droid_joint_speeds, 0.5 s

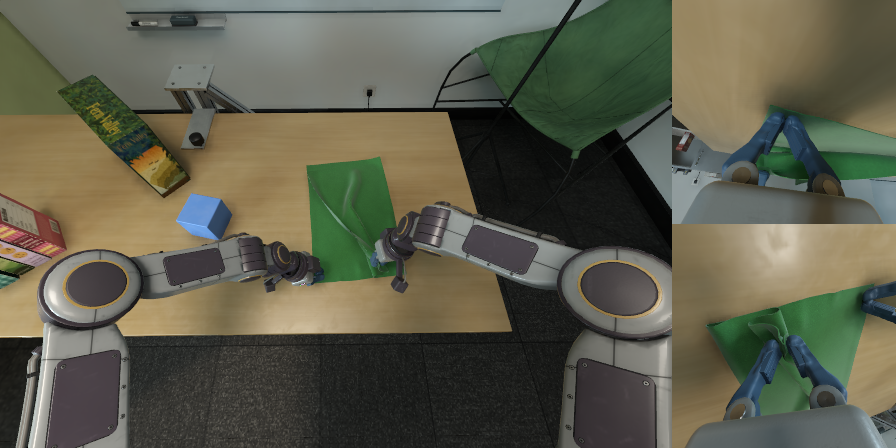R joints 112 20 45 90 37 -25 -26, 435 -108 802, 1 27 -96, -20 94 26, 7. L joints 104 19 42 95 16 -12 -91, 413 45 755, 8 -48 -87, 99 15 0, 0. Torso joints 393. Base. Head 0 63. Camera 223 0 1416, 45 0 -89, 0 -100 0

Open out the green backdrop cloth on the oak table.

[0.00, 0.01, -0.01, -0.01, -0.01, -0.02, -0.01, 1.00, 0.00, 0.00, 0.00, 0.00, 0.00, 0.00, 0.00, 1.00, 0.000, 0.000, 0.000, 0.000, 0.00, 0.00]
